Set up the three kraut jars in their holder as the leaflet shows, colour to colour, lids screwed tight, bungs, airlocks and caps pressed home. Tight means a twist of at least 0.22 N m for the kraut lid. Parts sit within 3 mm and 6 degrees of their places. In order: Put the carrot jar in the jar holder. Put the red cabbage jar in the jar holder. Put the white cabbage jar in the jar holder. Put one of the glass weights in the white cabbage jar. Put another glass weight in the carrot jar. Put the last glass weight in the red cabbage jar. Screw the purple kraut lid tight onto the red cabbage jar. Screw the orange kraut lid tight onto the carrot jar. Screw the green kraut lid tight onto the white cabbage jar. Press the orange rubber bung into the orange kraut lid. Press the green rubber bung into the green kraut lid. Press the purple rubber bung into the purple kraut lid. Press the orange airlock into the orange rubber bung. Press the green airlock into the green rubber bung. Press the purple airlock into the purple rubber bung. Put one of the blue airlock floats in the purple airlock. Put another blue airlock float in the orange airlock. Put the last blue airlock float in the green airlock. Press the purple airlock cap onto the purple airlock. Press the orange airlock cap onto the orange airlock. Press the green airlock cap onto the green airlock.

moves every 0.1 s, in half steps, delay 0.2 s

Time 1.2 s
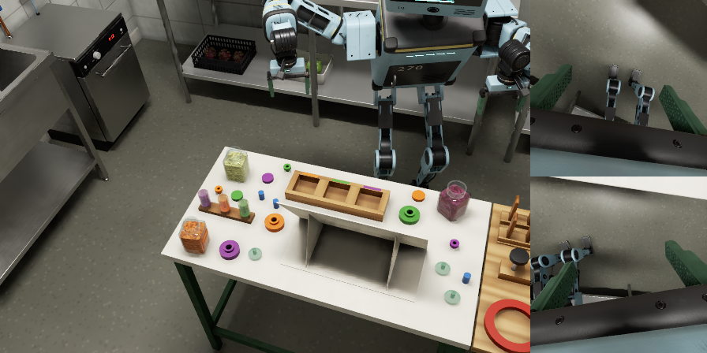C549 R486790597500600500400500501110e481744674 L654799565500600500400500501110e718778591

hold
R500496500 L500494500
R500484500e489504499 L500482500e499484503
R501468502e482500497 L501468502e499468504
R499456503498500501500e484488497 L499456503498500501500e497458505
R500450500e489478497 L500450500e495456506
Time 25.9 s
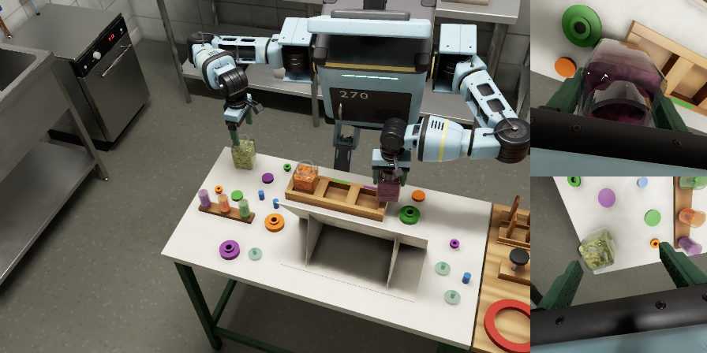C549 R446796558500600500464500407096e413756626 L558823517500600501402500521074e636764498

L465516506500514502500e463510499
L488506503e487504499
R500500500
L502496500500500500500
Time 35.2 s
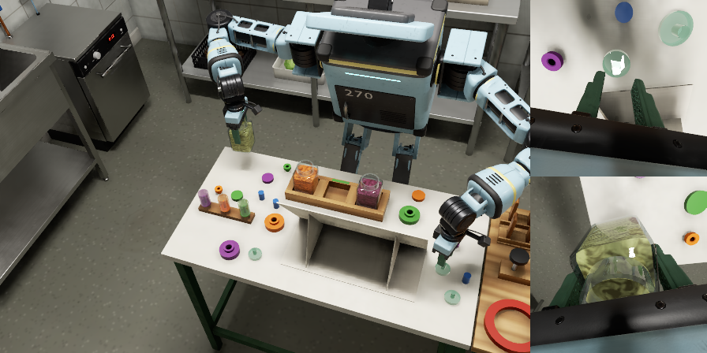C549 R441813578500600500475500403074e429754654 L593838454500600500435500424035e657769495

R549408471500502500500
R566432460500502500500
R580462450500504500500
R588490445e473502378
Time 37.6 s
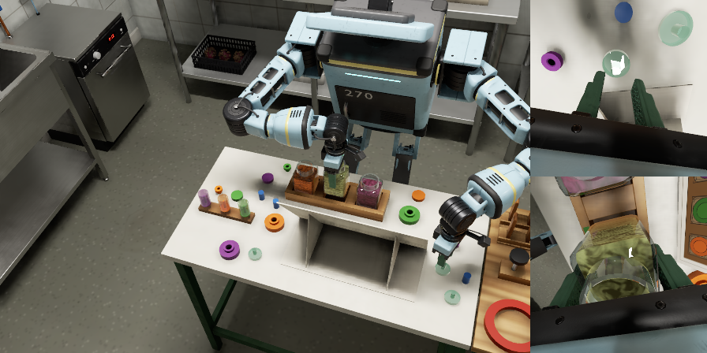C549 R521826529500600500464500407074e448774553 L593838453500600500435500424035e657769495

R503518501500502500500e501506502
R503538501e501516504
R501540502e501520504
R500530500e501516504
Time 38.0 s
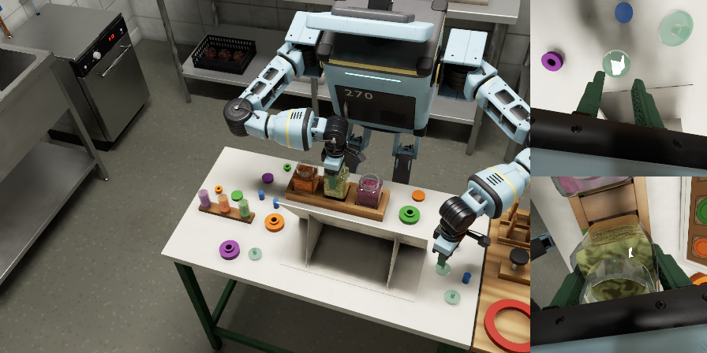C549 R521830529500600500464500407074e448775554 L593838453500600500435500424035e657768495

R500524500e501512504
R500520500e501510504
R499512503e501508502
hold
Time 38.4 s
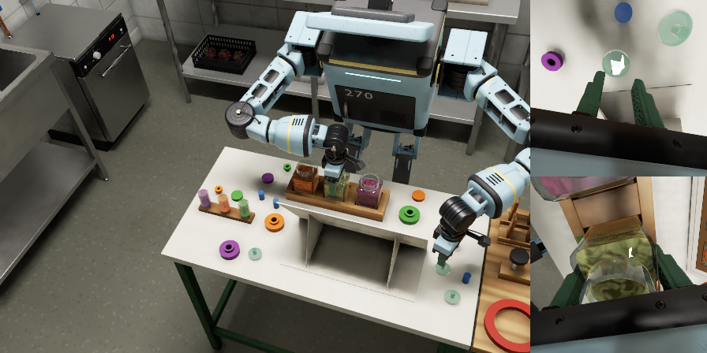C549 R521837529500600500464500407074e448779555 L593838453500600500435500424035e657768495

hold
hold
R500506500500500500518
hold
R500502500
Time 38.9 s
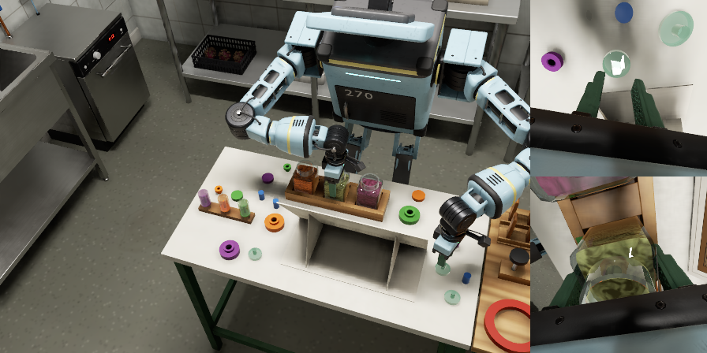C549 R521838529500600500463500407076e448779555 L593838454500600500435500424035e657769495

hold
R500496500 L500504500
R500482500 L503522503
R500462500 L505542507499498498500
R500442500 L504546505
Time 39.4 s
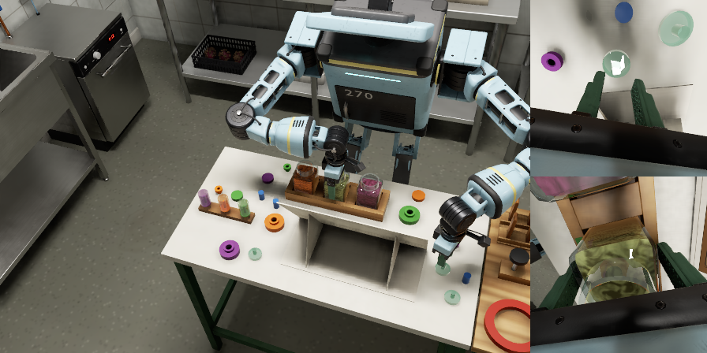C549 R521838529500600500464500407092e448780555 L593838453500600500435500424035e657769495

R500430500 L502538499500500500472
R500432500 L502522499
R495442498502500499493
R469454486e479466512
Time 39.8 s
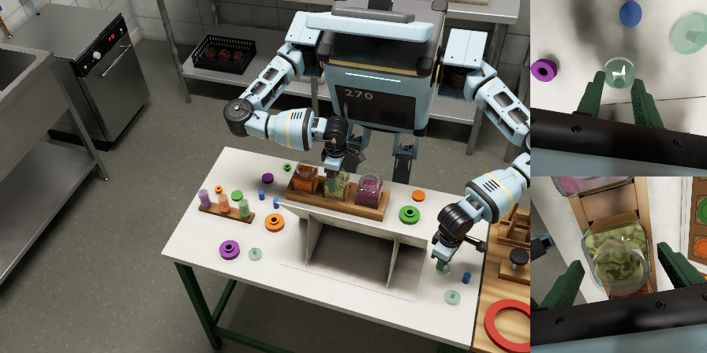C549 R521827529500600500463500407092e448774554 L594847454500600500435500424028e656772495

R437468475500500500479
R407478465
R387486455500500500484 L500498500
R376490451 L500490500
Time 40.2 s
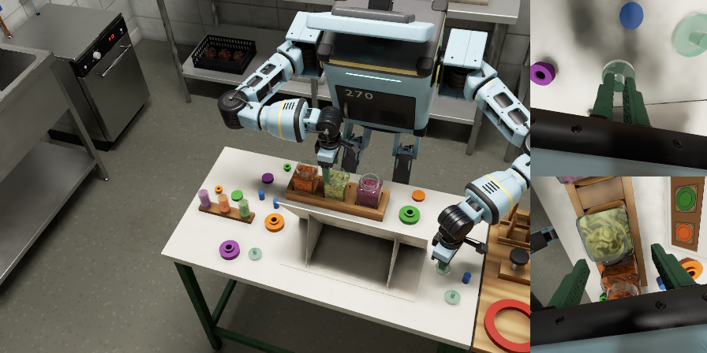C549 R514816526500600500464500407071e443767557 L594848454500600500435500424013e656773495

R376490451500500500484 L503478503
R378492450 L517468523
R378494450499500503493e479486534 L530460546e550472524
R376496451e486486525 L520456563
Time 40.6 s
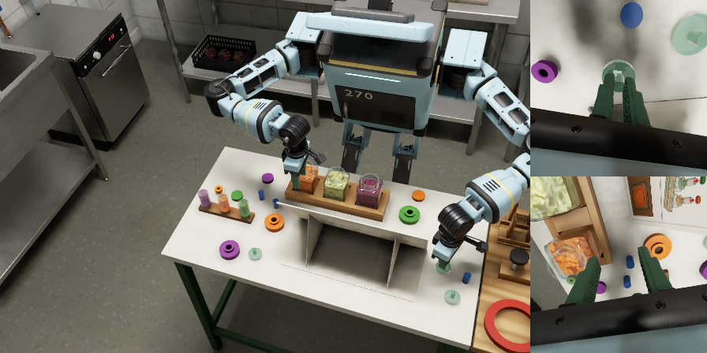C549 R487813516501600500464501407041e432765570 L594846455500600500435500424013e657772495

R376498449e492490514 L492452569
R378504448 L456448570
R383510451 L428442570
R408520462 L410442568
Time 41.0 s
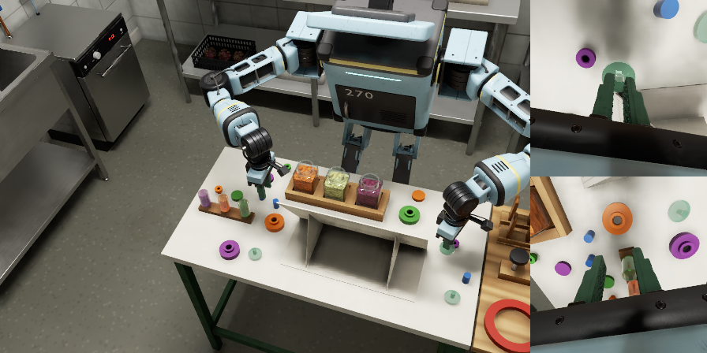C549 R460812505501600500464501407034e429762575 L597836467500600499435500424013e666767500

R439526476 L404444562
R472518487 L401446559e419482460
R493508494 L401448559e411478463
L402452563e404480468
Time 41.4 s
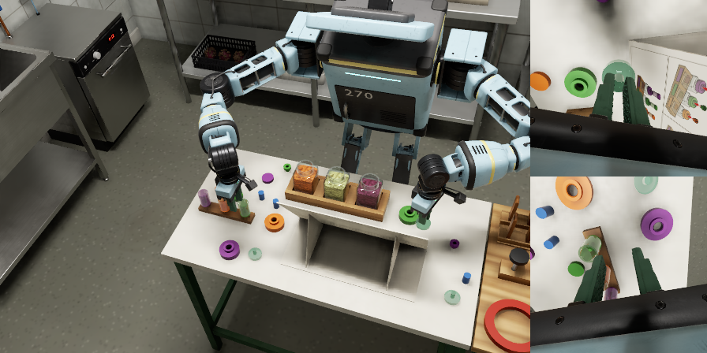C549 R439816498501600500464501407034e430763574 L579824482500600500435500424013e655764494

R500500500 L403456565e398482475
L403460567e395482482
L405464571e391480490
L406476579
